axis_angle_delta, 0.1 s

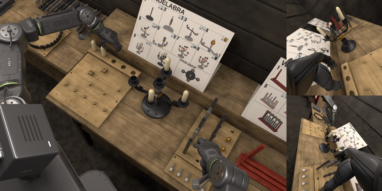R 471 -225 324, 0 0 -100, 44 90 0, 81, tips 13 -10 103, 18 89 104, 3 89 105, -11 90 102, -24 88 86. L 527 404 186, 1 -1 -100, -60 80 -1, 41, tips 12 -12 104, 20 -66 105, 5 -66 105, -8 -34 55, -18 -33 50. Base. Camera 188 -290 1190, 28 37 -89, 80 -59 1

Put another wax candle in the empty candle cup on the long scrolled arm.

right position: 0.0 0.0 0.0; rotation: 0.53 0.84 0.12 0.1
left position: 0.4 5.6 -3.5; rotation: 0.16 0.23 -0.96 2.6; gripper: 4.1; thumb: 0.0 0.0 0.0; index: 0.0 0.0 0.0; middle: 0.0 0.0 0.0; ring: 0.0 0.0 0.0; little: 0.0 0.0 0.0
